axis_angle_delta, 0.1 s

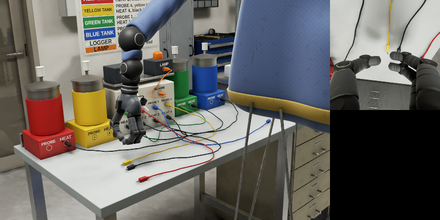R 664 16 85, 6 15 -99, -99 11 -4, 19, tips 0 -21 159, 15 20 160, -15 20 160. Base. Camera -270 896 575, 62 -73 -28, -77 -64 -3

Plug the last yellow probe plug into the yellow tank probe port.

position: -0.8 -0.6 -1.6; rotation: 0.10 0.15 0.98 6.1; thumb: 0.0 0.0 0.0; index: 0.0 0.0 0.0; middle: 0.0 0.0 0.0
base: 0.0 0.0 0.0
